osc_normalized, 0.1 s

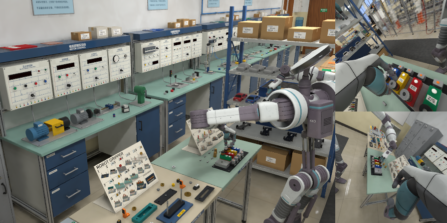R 597 -401 383, 0 0 -100, 17 99 0, 22, tips 24 29 133, 25 88 135, 9 54 92. L 535 114 111, 0 0 -100, 11 99 0, 0, tips 4 -43 153, 40 -71 155, 9 -55 87. Base. Camera -1105 1653 1169, 81 -49 -34, -52 -86 0

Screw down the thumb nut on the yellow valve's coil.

[0.000, 0.000, 0.000, 0.000, 0.000, 0.000, 0.63, 0.000, 0.000, 0.000, 0.000, 0.000, 0.000, 0.000, 0.000, 0.000, 0.000, 0.000, 0.000, 0.000, 0.000, 0.000, 0.86, 0.034, 0.027, -0.001, -0.029, -0.027, -0.001, 0.000, 0.000, 0.000, 0.000, 0.000, 0.000]
